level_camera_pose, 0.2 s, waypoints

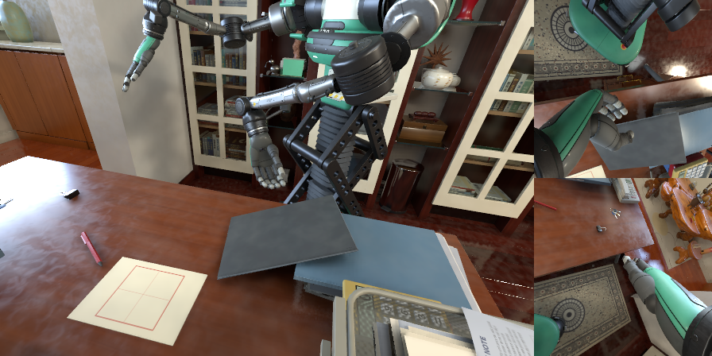R -357 167 879, 31 94 13, -88 34 -33, 30, tips 55 104 75, 27 144 96, 5 153 102, -18 145 97, -39 120 89. L 54 344 589, 39 35 -85, -5 -92 -40, 33, tips 15 -23 124, 21 -71 126, 4 -71 126, -12 -72 122, -27 -73 109. Camera 446, 2 51 86, 100 -5 0
R411542470531594513412534467030t500500500i500500500m500500500r500500500l500500500 L514586397539535415495408460033t500500500i500500500m500500500r500500500l500500500

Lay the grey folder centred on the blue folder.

R411542470532594513412534467029m500500501r500500501l500502497 L515598395539535415495409460033i501500500m500501499
